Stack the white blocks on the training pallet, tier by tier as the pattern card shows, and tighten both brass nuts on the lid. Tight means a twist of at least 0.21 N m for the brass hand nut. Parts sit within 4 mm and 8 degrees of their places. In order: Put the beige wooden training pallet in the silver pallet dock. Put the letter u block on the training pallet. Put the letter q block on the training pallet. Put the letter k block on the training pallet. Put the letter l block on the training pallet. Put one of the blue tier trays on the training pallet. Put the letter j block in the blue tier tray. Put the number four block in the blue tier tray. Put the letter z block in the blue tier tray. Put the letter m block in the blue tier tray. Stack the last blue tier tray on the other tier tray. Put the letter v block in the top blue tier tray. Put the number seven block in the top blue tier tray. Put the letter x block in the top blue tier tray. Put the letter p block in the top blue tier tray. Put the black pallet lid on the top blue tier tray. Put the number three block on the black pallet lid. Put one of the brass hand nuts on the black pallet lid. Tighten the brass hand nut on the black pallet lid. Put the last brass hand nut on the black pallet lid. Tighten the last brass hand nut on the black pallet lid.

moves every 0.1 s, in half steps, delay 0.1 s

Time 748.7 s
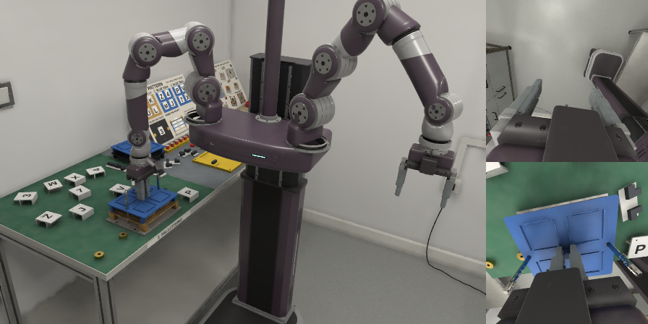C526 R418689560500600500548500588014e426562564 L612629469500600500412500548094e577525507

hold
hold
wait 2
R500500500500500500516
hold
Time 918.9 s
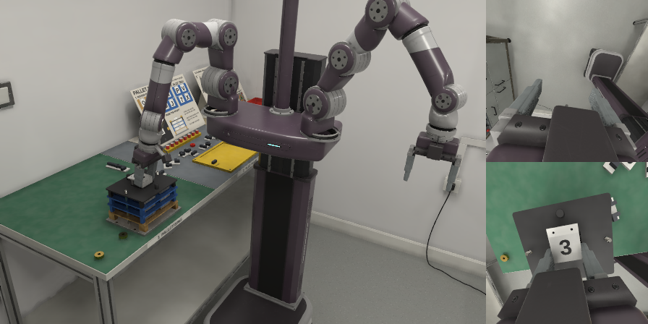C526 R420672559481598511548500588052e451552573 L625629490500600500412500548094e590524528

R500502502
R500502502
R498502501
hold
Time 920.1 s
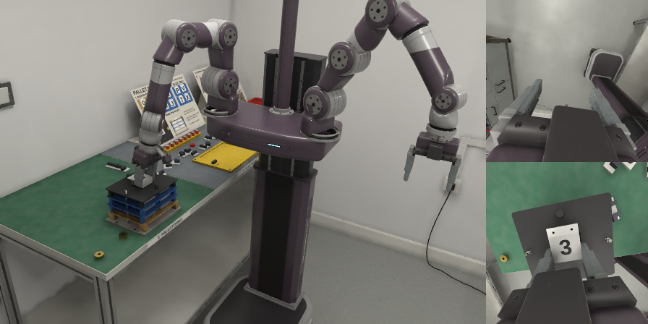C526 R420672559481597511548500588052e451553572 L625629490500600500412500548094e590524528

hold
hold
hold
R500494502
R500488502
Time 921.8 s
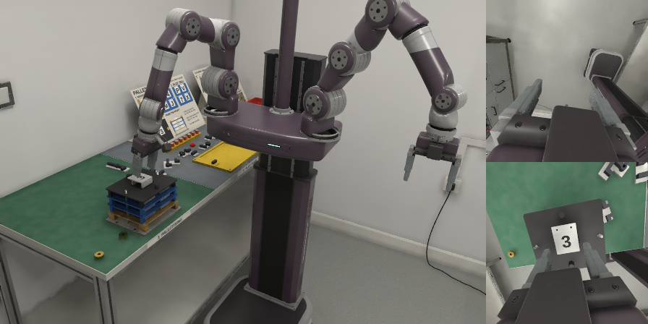C526 R420662559481597511548500588062e454545575 L625629491500600500412500548094e590524528

R485494471499494498500
R480494458499488498500
R477496451499478498500
R478498449499470498480
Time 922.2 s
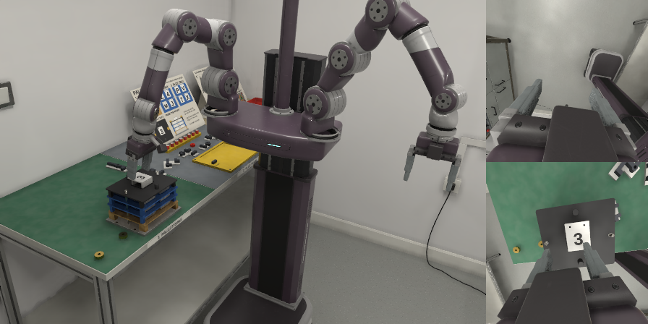C526 R416661550481598509539499592062e451545571 L625629490500600500412500548094e590524528

R479500451497466495500
R482502456497466495500
R484504459497466495500
R484504459499464496500
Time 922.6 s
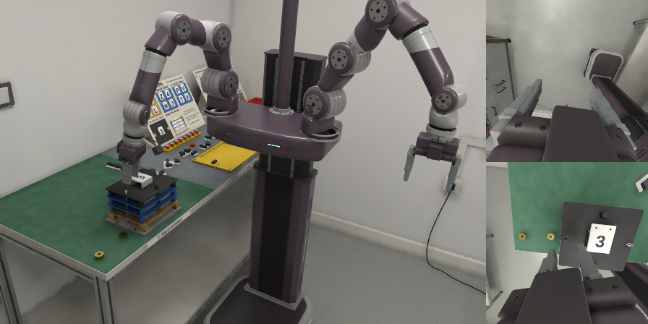C526 R412662541483598504518499598042e448546567 L625629490500600500412500548094e590524528

R482506458499464496500
R484506459499464496500
R484506459499464496500
R486508459499464496500
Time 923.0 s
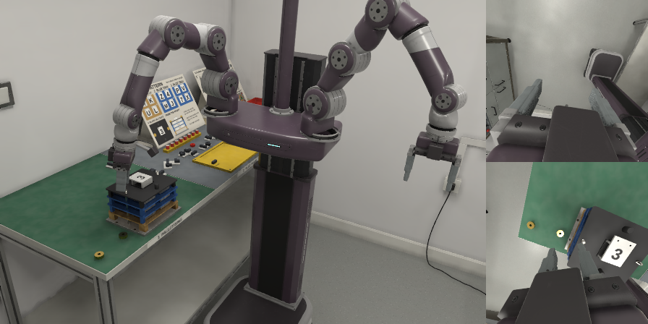C526 R409663532486599500491499600042e444549562 L625629490500600500412500548094e590524528

R485508461499464496500
R485506461499464496500
R483508461501466496500
R483510461501466496500
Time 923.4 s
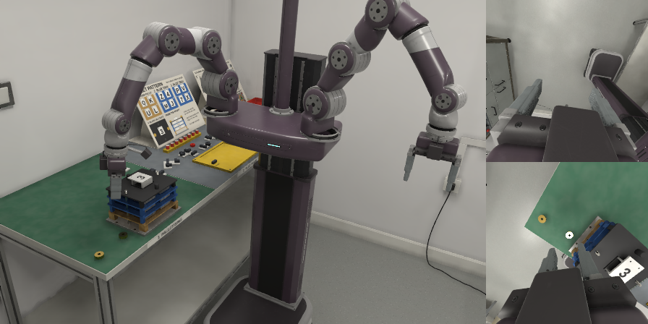C526 R405665523490599497465499594042e441553558 L625629490500600500412500548094e590524528

R485510461501464496500
R485510463501464496500
R485512463501464496500
R486514464501464496500
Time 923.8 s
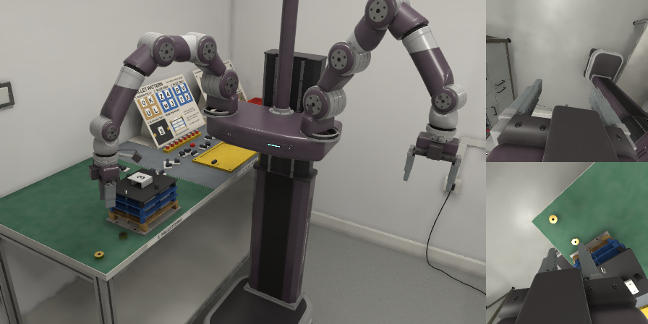C526 R402668514494600497441499581042e438559553 L625629490500600500412500548094e590524528

R488520466503466497500
R487524468503466497500
R488530472502464499500
R490538475502464499500
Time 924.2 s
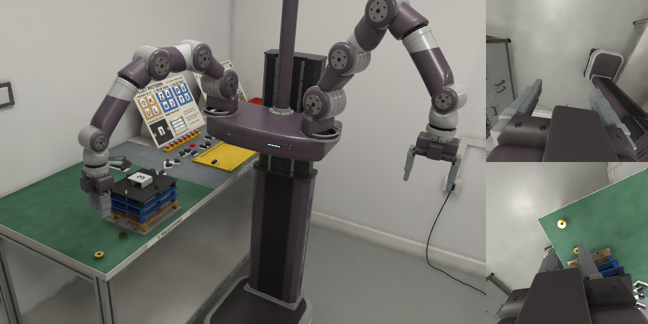C526 R399672506498600498422500563042e435568548 L625629490500600500412500548094e590524528

R489556477502468499500
R489572479502472499500
R491576485500482500500
R494572490
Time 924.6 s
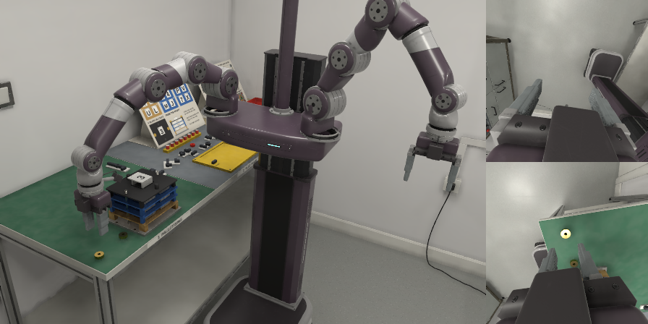C526 R397685501500600501410500543042e432583543 L625629490500600500412500548094e590524528

R499558496
R500544500
R500530502
R500522502
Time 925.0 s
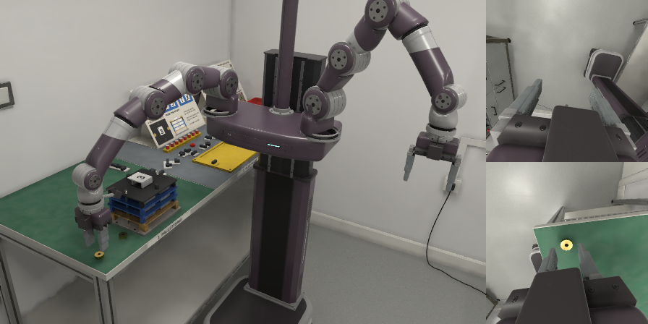C526 R396697500500600500409500542042e431596542 L625629490500600500412500548094e590524528

R500512502
R500506502
hold
hold
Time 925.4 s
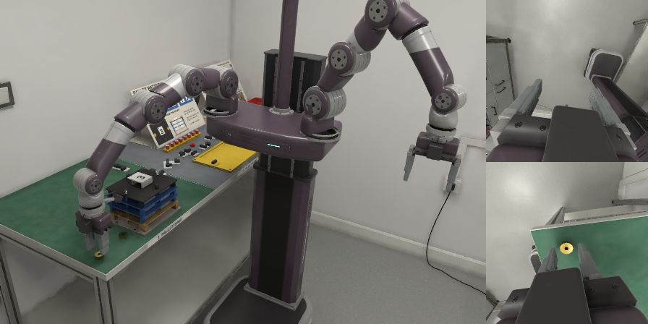C526 R396700500500600500409500542042e431600542 L625629490500600500412500548094e590524528

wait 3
R500500502
R501502502
R501506502
R501508502
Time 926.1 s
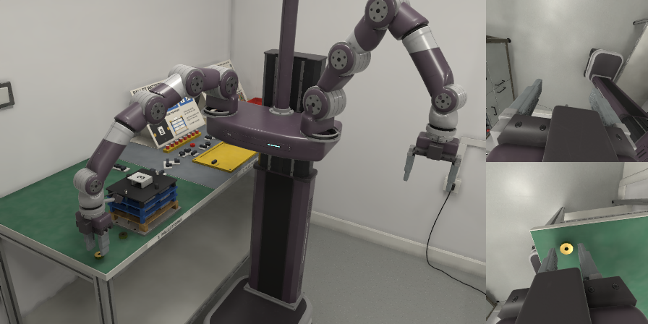C526 R396700500500600500410500543042e431600542 L625629490500600500412500548094e590524528

R501510502
R501510502
R501510502
R500510502
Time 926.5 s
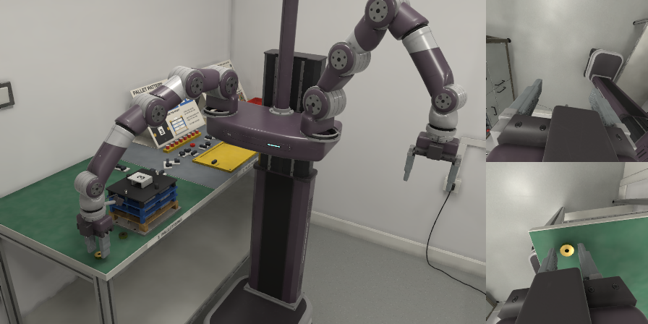C526 R397703500500600500410500543042e432602542 L625629490500600500412500548094e590524528

R501510502
R501510504
R500506502
R500504502
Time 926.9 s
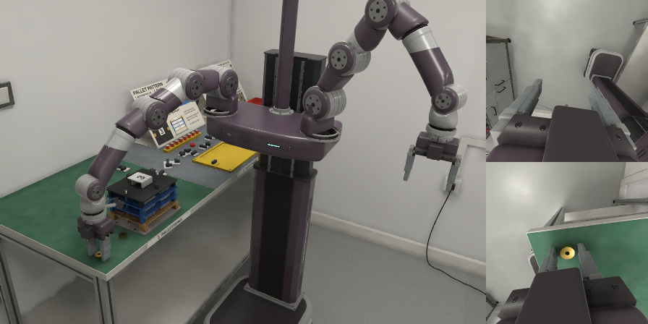C526 R397705500500600500409500543042e432605542 L625629490500600500412500548094e590524528

hold
hold
R500498502
hold
R500498502500500500460
R500498502500500500460
R500498502500500500460
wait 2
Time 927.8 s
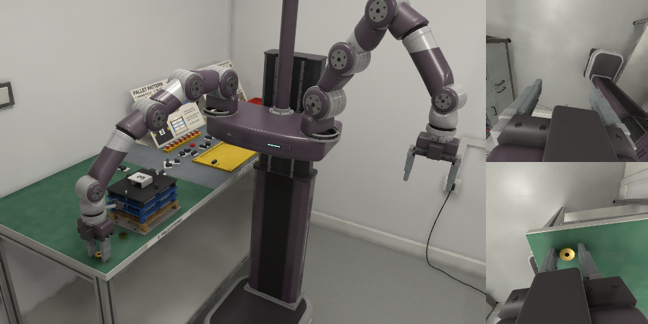C526 R397706500500600500410500543042e432605542 L625629490500600500412500548094e590524528

hold
R501498502500500500473
hold
R500498502
hold
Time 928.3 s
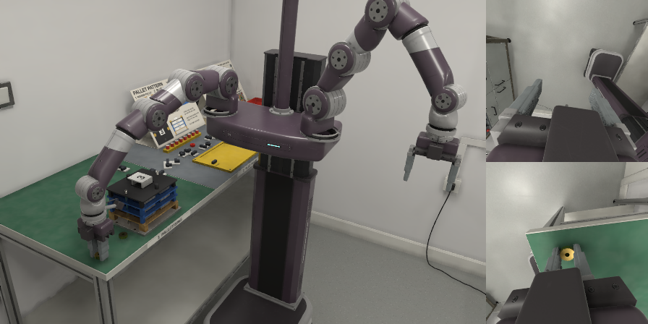C526 R397706500500600500410499543027e432605542 L625629490500600500412500548094e590524528

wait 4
R501498502
hold
hold
hold
R500496502
R499492504
R499486504
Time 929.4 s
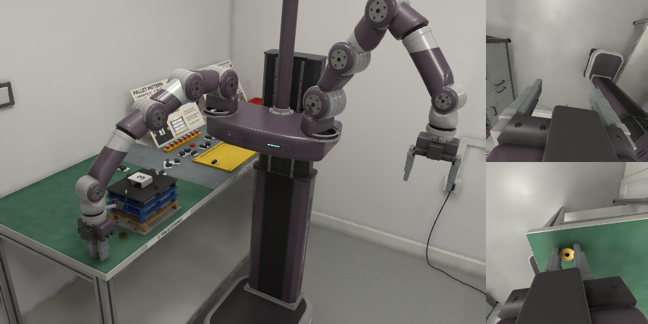C526 R397706500500600500410499543027e432605542 L625629490500600500412500548094e590524528

R501482502
R501474502
R503466505
R501450502500498500500
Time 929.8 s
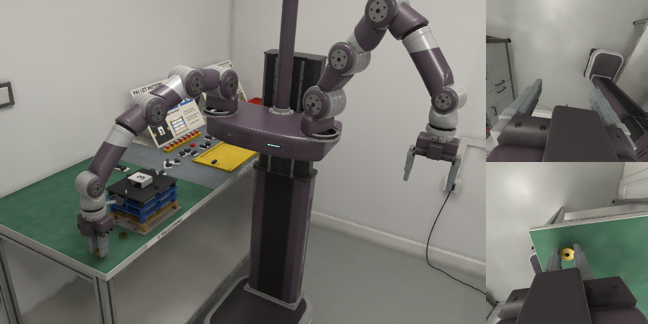C526 R397701500499600500410499543027e432601542 L625629490500600500412500548094e590524528

R501438502500494498500
R501428504500484498500
R500428506500474500500
R500434506500466500500
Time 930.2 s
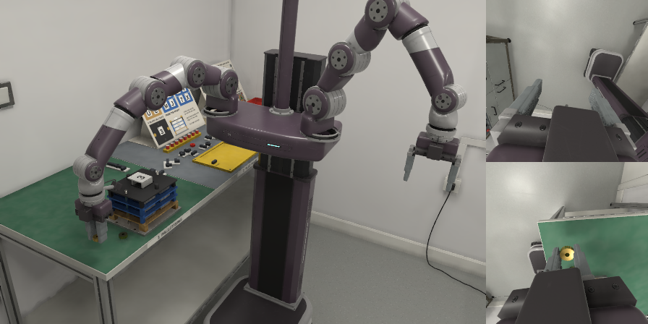C526 R397688501499600500406500535027e432589542 L625629490500600500412500548094e590524528

R500442506502464499500
R502448509502464499500
R503448513500464500500
R507450522500464500500
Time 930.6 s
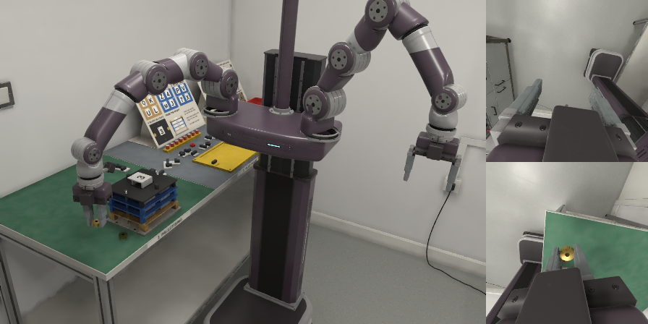C526 R397676502500600500400500509027e433578544 L625629490500600500412500548094e590524528

R507454529500464498500
R508460533500464498500
R509462537502464500500
R510468542502466500500
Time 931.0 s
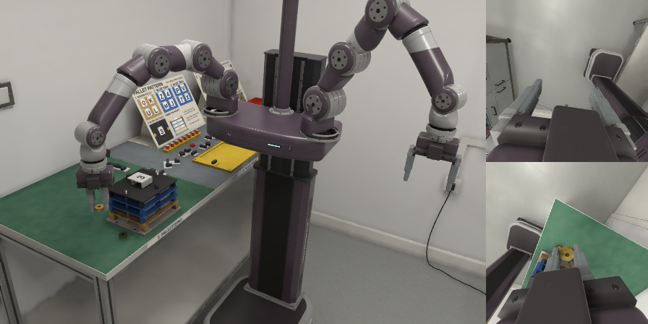C526 R399667508500600500402500482027e434567548 L625629490500600500412500548094e590524528

R512472544500464498500
R511476546500464498500
R511480548500464500500
R512484550502464500500
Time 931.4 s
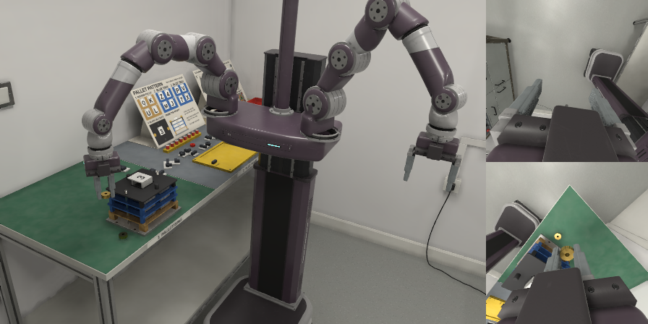C526 R402662517500600500410500456027e436558553 L625629490500600500412500548094e590524528

R514486551502466500500
R512486552500466500500
R513486557500464498500
R514488566502468499500
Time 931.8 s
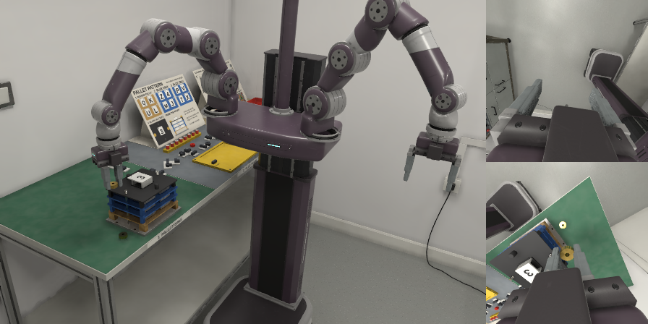C526 R405659527499600499425499434027e438551560 L625629490500600500412500548094e590524528

R515494572502476500500
R515512562500488500500
R512528544500496500500
R506534526
